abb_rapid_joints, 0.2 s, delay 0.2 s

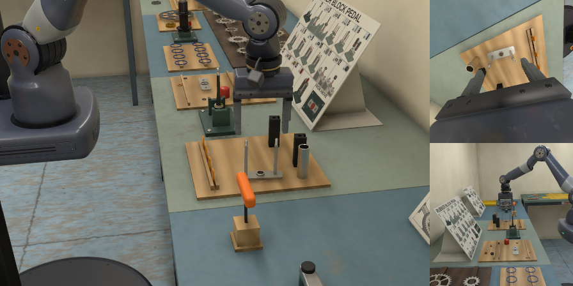R joints 30 47 68 0 66 66, 525 -269 976, 0 0 -100, -99 11 0, 84. Torso joints 540. Base. Camera 295 -1205 1456, 13 87 -47, 99 -15 -2
MoveAbsJ [30.1,46.6,67.9,0.1,65.7,66.2], vmax, fine, tool0;
g_MoveTo 84.0;
Set_torso [539.6];
Set_base [0.0,0.0,0.0];

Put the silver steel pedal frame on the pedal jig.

MoveAbsJ [30.1,46.8,68.3,0.1,64.9,66.2], vmax, fine, tool0;
Set_base [0.1,0.0,0.0];
